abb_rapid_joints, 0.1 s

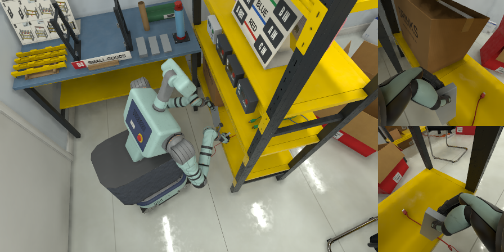R joints 31 23 -28 123 129 110 -69, 546 -153 509, 67 42 -62, 12 -88 -47, 9, tips 13 29 104, 18 50 105, 4 51 105. L joints 40 19 -25 113 152 89 -88, 600 70 518, 40 -69 -61, -57 -71 42, 9, tips 13 -28 104, 17 -50 105, 3 -50 105. Torso joints 8. Base. Camera 16 -637 1829, 23 45 -86, 85 -52 -5
T_ROB_R: MoveAbsJ [30.9,23.3,-27.6,123.1,129.3,110.3,-69.2], vmax, fine, tool0;
T_ROB_R: g_MoveTo 9.2;
T_ROB_R: Set_thumb [12.9,29.0,103.9];
T_ROB_R: Set_index [18.2,50.2,104.9];
T_ROB_R: Set_middle [4.3,51.4,105.0];
T_ROB_L: MoveAbsJ [39.6,19.1,-24.5,112.7,152.2,88.6,-88.4], vmax, fine, tool0;
T_ROB_L: g_MoveTo 8.9;
T_ROB_L: Set_thumb [13.1,-28.1,104.1];
T_ROB_L: Set_index [16.7,-49.5,105.1];
T_ROB_L: Set_middle [3.0,-49.7,105.4];
Set_torso [8.1];
Set_base [0.0,0.0,0.0];

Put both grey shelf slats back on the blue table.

T_ROB_R: MoveAbsJ [30.8,23.3,-27.6,123.2,129.3,110.2,-69.2], vmax, fine, tool0;
T_ROB_R: g_MoveTo 0.0;
T_ROB_R: Set_thumb [13.8,47.7,96.2];
T_ROB_R: Set_index [16.9,38.2,100.1];
T_ROB_R: Set_middle [4.4,43.0,101.2];
T_ROB_L: MoveAbsJ [39.5,19.1,-24.5,112.8,152.2,88.6,-88.4], vmax, fine, tool0;
T_ROB_L: g_MoveTo 0.0;
T_ROB_L: Set_thumb [13.9,-47.3,96.8];
T_ROB_L: Set_index [16.6,-38.2,100.6];
T_ROB_L: Set_middle [4.0,-41.6,101.7];
Set_base [-21.1,-7.5,4.6];
